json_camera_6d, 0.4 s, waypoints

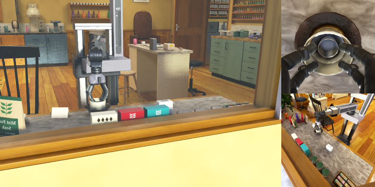R -244 31 1562, 0 97 26, 88 -12 46, 36, tips 18 -26 146, 18 26 146, -18 26 146, -18 -27 146. Camera 537, 0 -97 -26
{"arm": {"position": [-0.244, 0.031, 1.562], "rotation": [-0.471, -0.230, 0.852, 0.882, -0.118, 0.456], "gripper": 0.036, "thumb": [0.018, -0.026, 0.146], "index": [0.018, 0.026, 0.146], "middle": [-0.018, 0.026, 0.146], "ring": [-0.018, -0.027, 0.146]}}

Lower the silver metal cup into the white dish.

{"arm": {"position": [-0.244, -0.009, 1.552], "rotation": [-0.471, -0.230, 0.852, 0.882, -0.118, 0.456], "gripper": 0.037, "thumb": [0.018, -0.026, 0.146], "index": [0.018, 0.027, 0.146], "middle": [-0.018, 0.027, 0.146], "ring": [-0.018, -0.027, 0.146]}}
